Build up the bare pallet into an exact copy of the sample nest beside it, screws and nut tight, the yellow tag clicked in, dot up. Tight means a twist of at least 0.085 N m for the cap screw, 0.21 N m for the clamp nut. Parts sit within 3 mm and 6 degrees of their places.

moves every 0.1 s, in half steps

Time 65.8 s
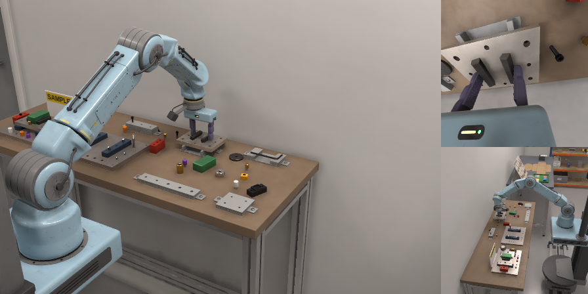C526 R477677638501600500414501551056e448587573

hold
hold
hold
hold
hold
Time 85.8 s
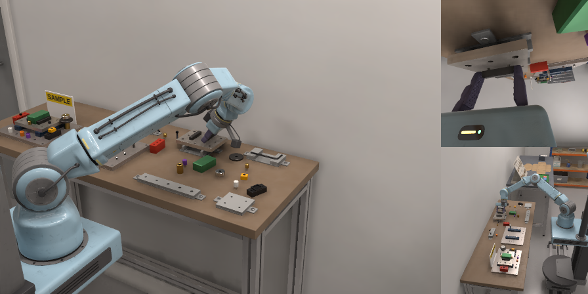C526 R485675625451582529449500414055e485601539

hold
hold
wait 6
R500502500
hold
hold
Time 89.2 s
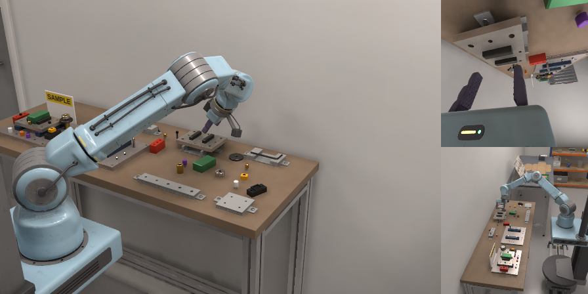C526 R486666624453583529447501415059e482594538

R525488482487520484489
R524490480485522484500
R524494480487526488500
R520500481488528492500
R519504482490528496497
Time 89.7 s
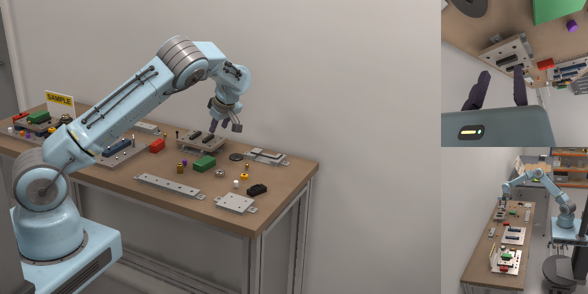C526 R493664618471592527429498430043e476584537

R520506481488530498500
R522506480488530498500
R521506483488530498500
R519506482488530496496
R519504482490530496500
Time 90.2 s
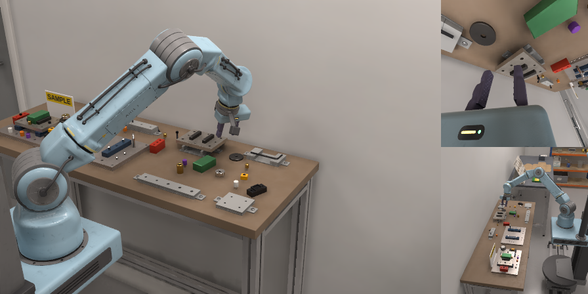C526 R498666614480595524413494451038e473580537

R520504481490530497500
R522506479488530498500
R520506479488530498496
R516506481490530497500
R518506480490530496500
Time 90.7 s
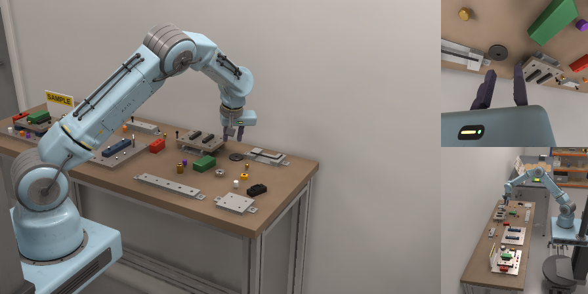C526 R503667608488597519403492479032e469578539

R520504479488530496500
R518506480488530498496
R520506479488532498500
R520506481488530498500
R519506482488530498500
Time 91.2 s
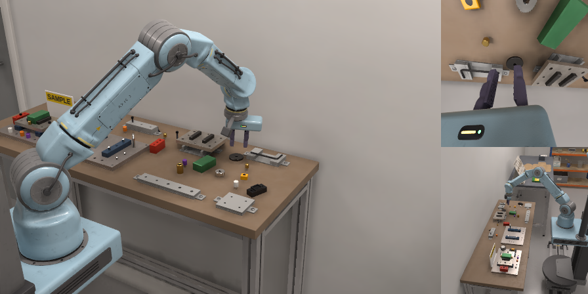C526 R509669602496599510401495511028e467577543

R518508480488530498497
R517506478488530498500
R517506478490530497500
R517510483492526497500
R516514485493522498496
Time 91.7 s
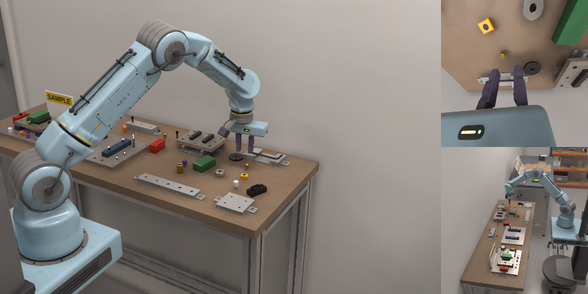C526 R514671597500600502408499539025e465577546

R513522490496516500500
R510526494497512499500
R507524495500510500500
R505516496500506500500
R503508497
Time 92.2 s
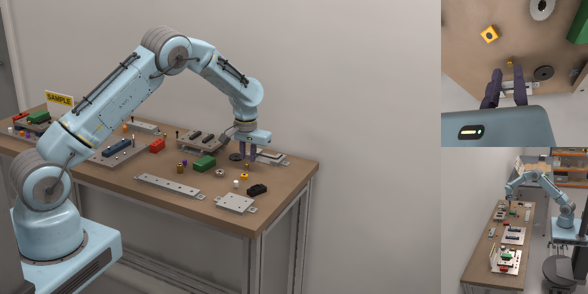C526 R516677595500600500413500549021e467581548

hold
hold
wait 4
R500502500500502500500
R500506500
R503510501
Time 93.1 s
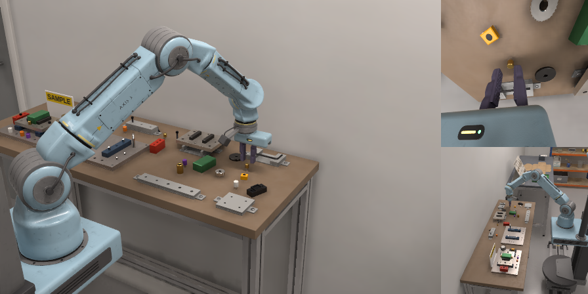C526 R516678595500600500413500550021e467581548

R503514501
R501518502
R501520502
R500516500
R500510500
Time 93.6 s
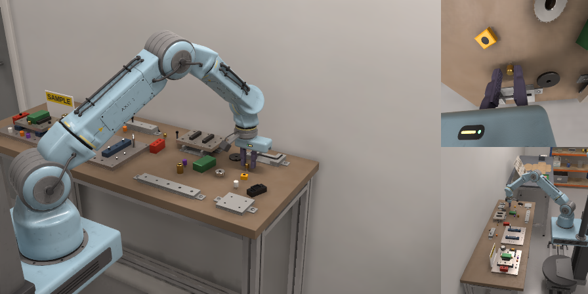C526 R517682595500600499413500550021e469584549

hold
R502502499
R504500499500502500479
R502500499
R500500500500500500500
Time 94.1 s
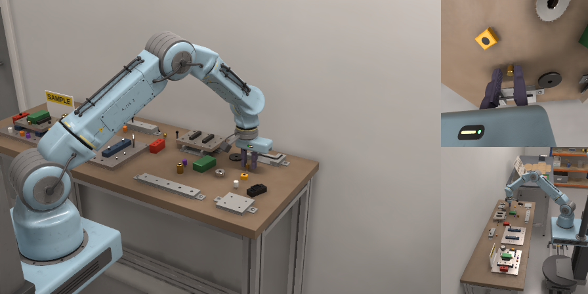C526 R517683595500600499414500550021e469584549

hold
hold
hold
hold
hold
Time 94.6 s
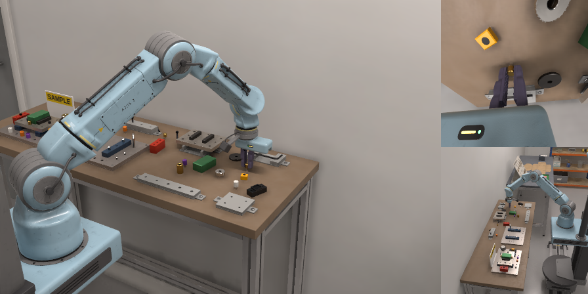C526 R517683595500600500414500550010e469584549

hold
hold
hold
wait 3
R500490500
R498476501
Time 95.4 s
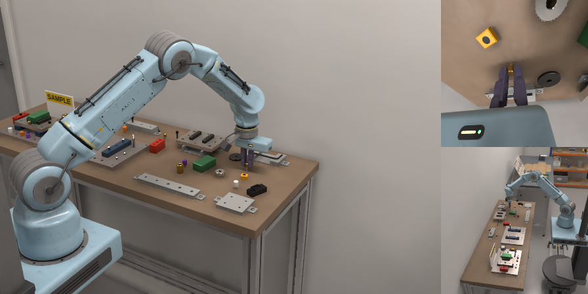C526 R517681595500600500414500550010e469584549

R496460510
R490450523
R480452542
R472460559
R463474570
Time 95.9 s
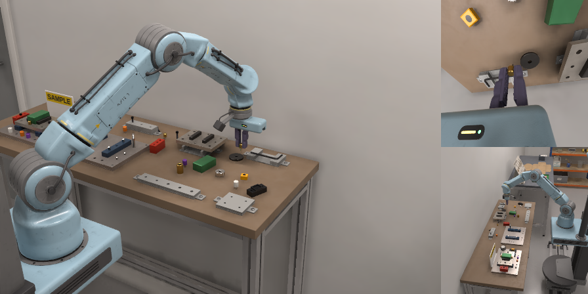C526 R512669606500600499413500550010e463580552

R458488573
R453496577
R451500577
R452502575500502500500
R452502575
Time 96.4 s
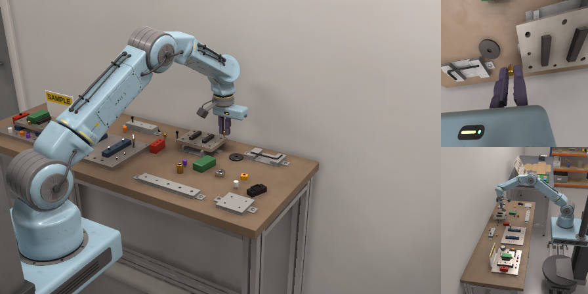C526 R499669626500600499414500551010e456585564

R453502570
R456502567
R461508559
R468512549
R478516532
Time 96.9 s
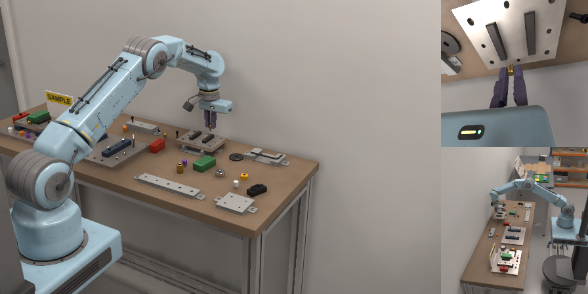C526 R489670641500600499414500551010e450592575

R487518520
R494516511
R497510503
hold
hold
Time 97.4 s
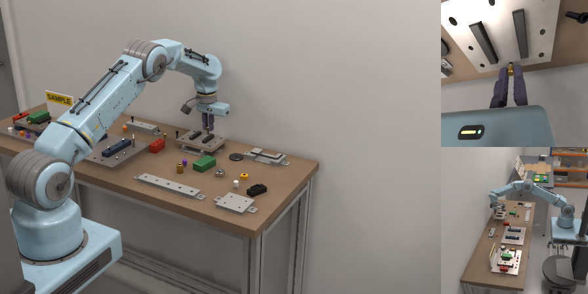C526 R487674644500600499414500551010e450595577

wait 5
R502500499
R502502499
R502504499
R502506499
R502506499
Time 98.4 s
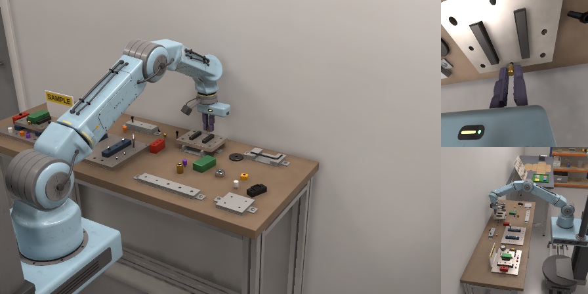C526 R487674644500600499414500551010e450596577

R500504500
R500504500
R500506500
hold
R502506499
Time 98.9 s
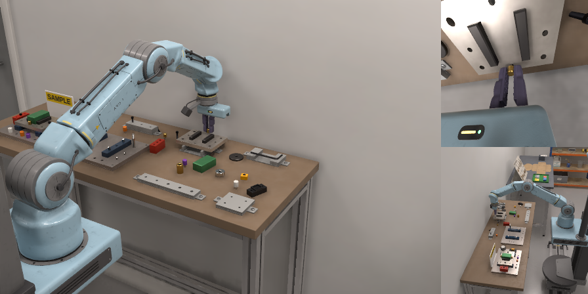C526 R487675644500600499414500551010e450596577

hold
hold
hold
R500500500
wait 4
R500502500
R500506500
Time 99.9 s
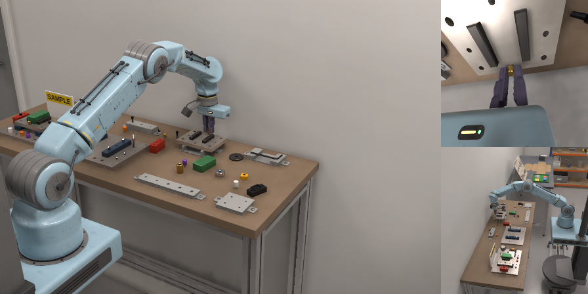C526 R487676644500600499414500551010e450596577

R502508499
R502506499
R502504499
hold
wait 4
R500502500500502500515
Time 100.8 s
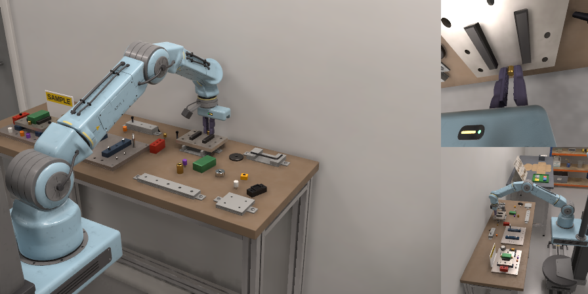C526 R487677644500600499414500551010e450597577

R501500502500502500509
R501500502500500500500
hold
R500500500
hold
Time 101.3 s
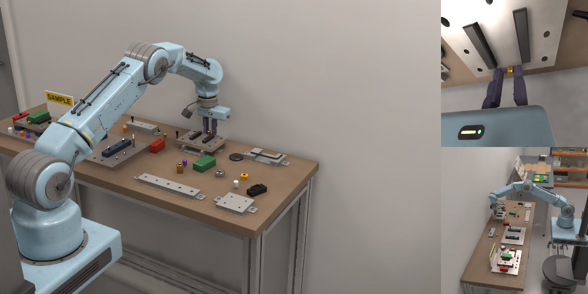C526 R487677644500600500414500551019e450597577

R500494500
R500488500
R500478500
R500470500
R500466500
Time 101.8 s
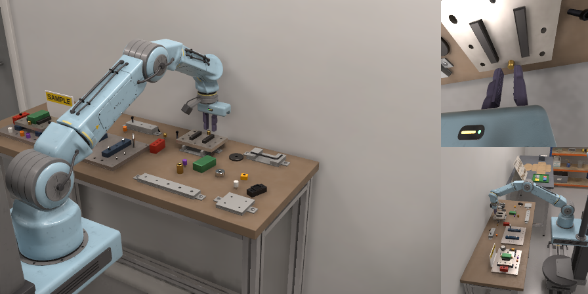C526 R488673644500600500414500552019e450595577

R501468502
R499480503
hold
hold
hold
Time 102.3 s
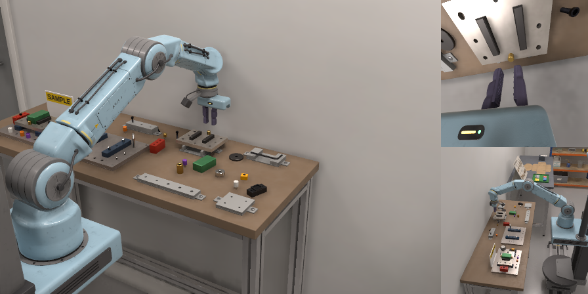C526 R487668644500600500414500551019e449594576

R482500503e499492496
R461498509
R439496515
R422498520500498500500
R410500518
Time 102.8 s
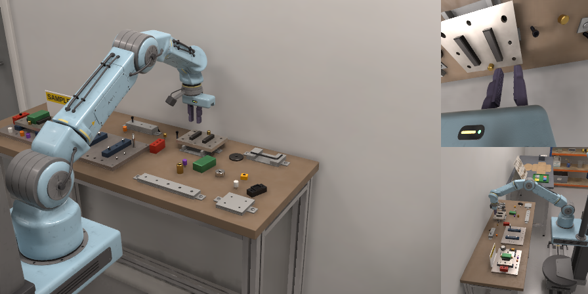C526 R473668648500600500414500551019e444589577

R412504516500498500505
R415506514500498500500
R425508511500498500500
R441514508500498500497
R462522508
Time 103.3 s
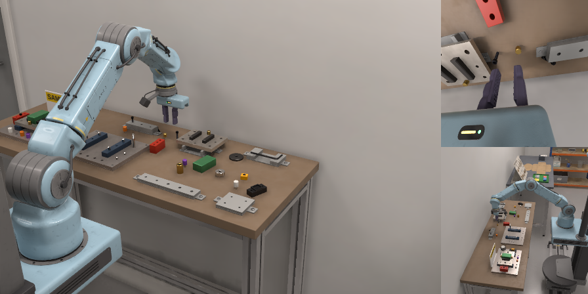C526 R453670651500600500413500549022e433585579

R477528507
R484530504
R492524501500502500500
R496518500
hold
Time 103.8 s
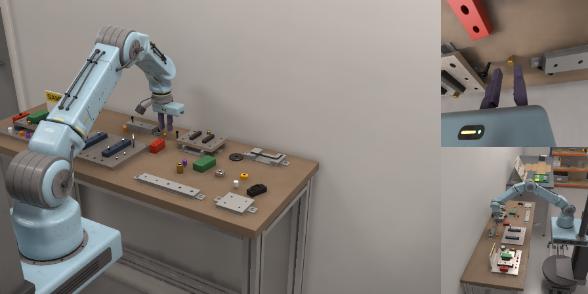C526 R450677651500600500414500550021e432587582

R498504501
hold
R500500500
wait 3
R500502500
R500504500
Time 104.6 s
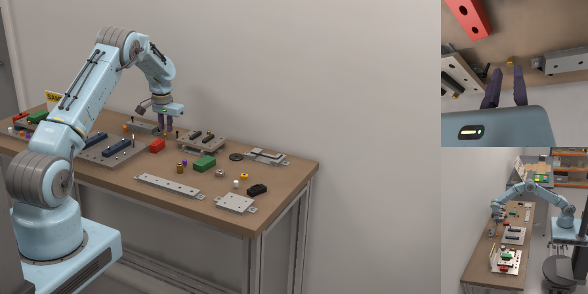C526 R450677651500600500413500550021e432588582

R500510500
R500514500
R499518498
R499518498
R500514500
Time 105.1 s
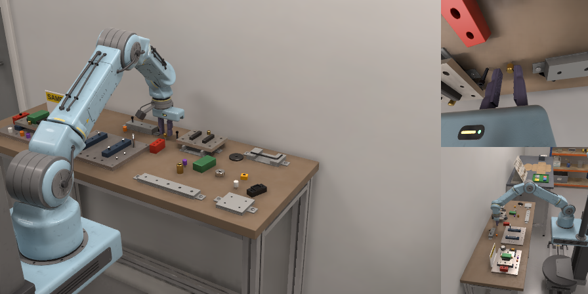C526 R450681651500600500413500550021e432589583

R500510500
R502506499
hold
R502500499
R500500500500498500479
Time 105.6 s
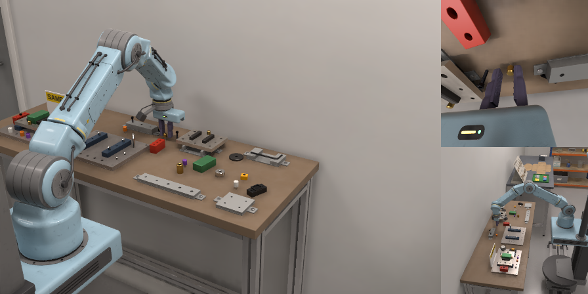C526 R450682651500600500413500550021e432590583

R500500500
hold
hold
hold
hold
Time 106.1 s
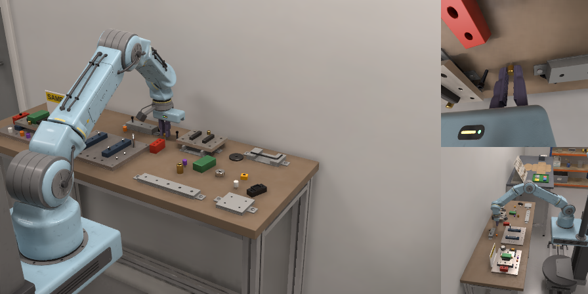C526 R450682651500600500413500549010e432590583

hold
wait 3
R500490500
R502476499
R500460496
R503450490
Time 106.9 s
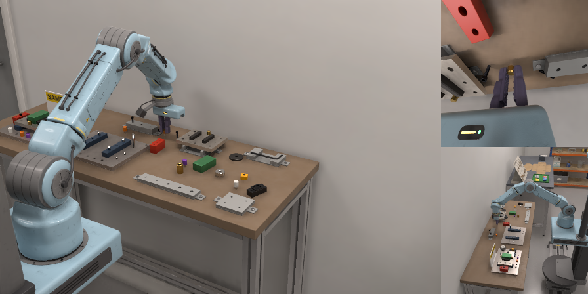C526 R450678651500600500413500549010e432587582

R510446477
R520452464
R538466455500502500500
R551482450
R561494448500502500500
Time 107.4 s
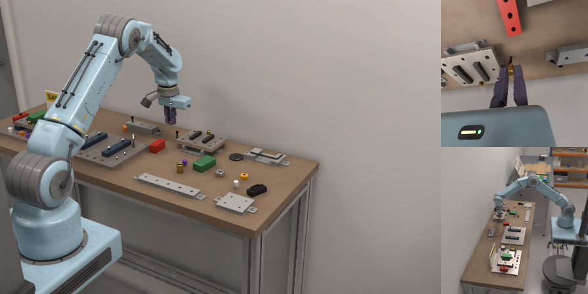C526 R458667641500600500413500550010e435577573

R561498448
R560504450498502501500
R556508456
R548512468
R536516477
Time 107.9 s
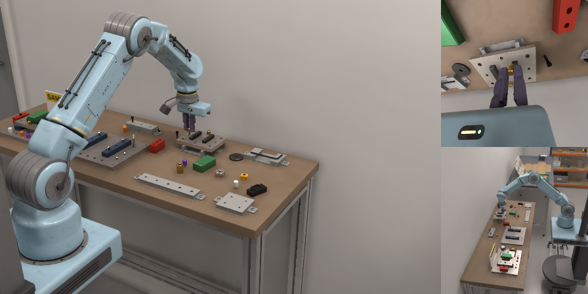C526 R473668629500600499414500551010e443575566

R523520487
R512522493
R506518498
R504512499
R502506499
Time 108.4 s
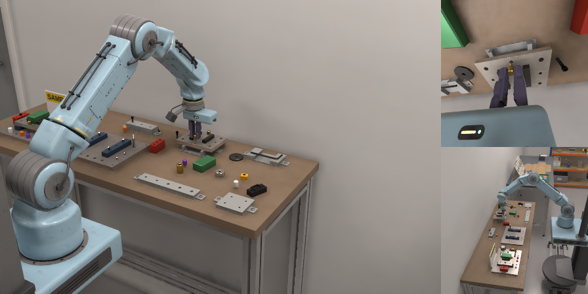C526 R477673627500600499414500551010e446578566

R500502500
hold
hold
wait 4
R497502499
R497504499
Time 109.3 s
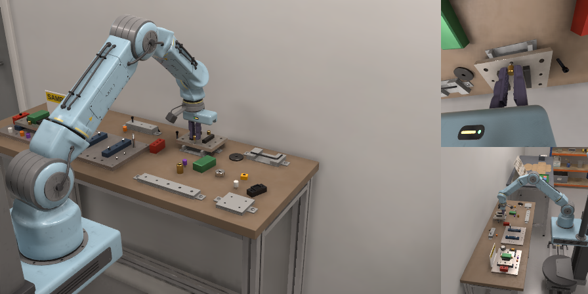C526 R477674627500600499414500551010e446578566

R499506498
R500506500
R500506500
hold
R500504500
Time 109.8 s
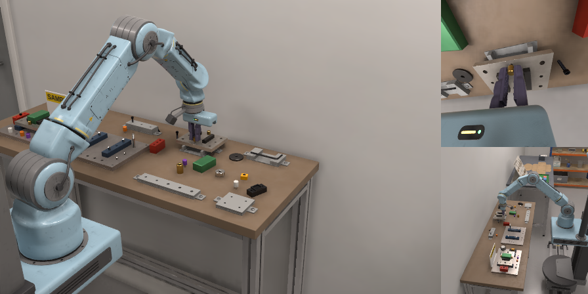C526 R477675627500600499414500551010e446578567

R500504500
hold
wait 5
R500502500
R500504500
R502506499
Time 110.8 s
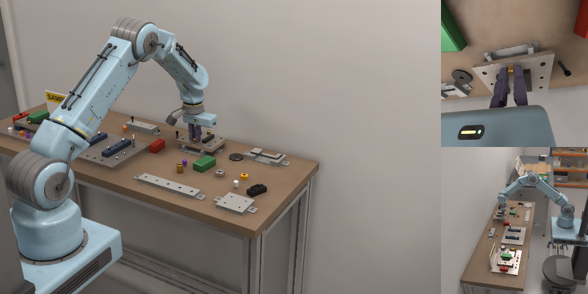C526 R477676627500600499414500551010e446579567

R502506499
R500506500
R500506500
hold
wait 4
R500500500500500500514
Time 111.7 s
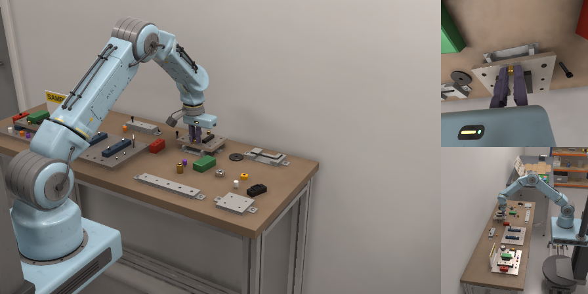C526 R477677627500600499414500551010e446579567

R500500500500500500509
hold
R498498501
hold
hold
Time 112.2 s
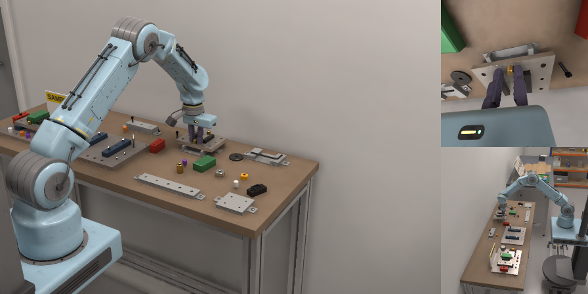C526 R477677627500600499414500551019e446579567

R500496500
R500490500
R500480500
R500474500
R499470498
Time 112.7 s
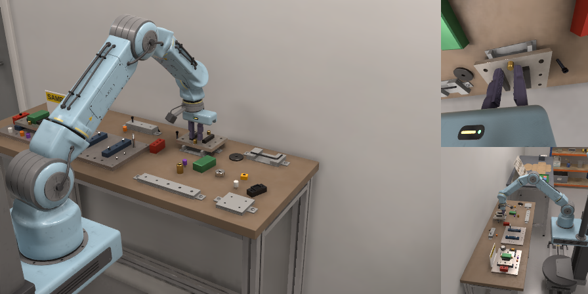C526 R477673627500600499414500551019e445577566

R499470498
R500482500
hold
hold
hold
